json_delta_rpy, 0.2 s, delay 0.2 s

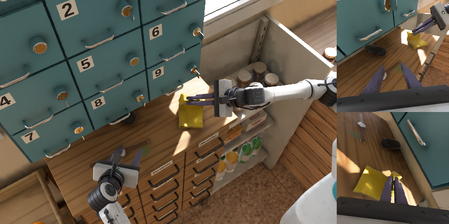R 648 110 60, 70 46 -55, 72 -46 52, 8. L 572 411 90, 58 -58 -58, -71 -71 0, 55. Camera 75 568 1074, 47 -29 -83, -55 -84 -1

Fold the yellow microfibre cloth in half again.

{"right": {"position": {"x": -1.8, "y": 1.0, "z": -0.4}, "rotation": {"roll": -1.2, "pitch": -1.6, "yaw": 0.5}, "grip": 0.05}}
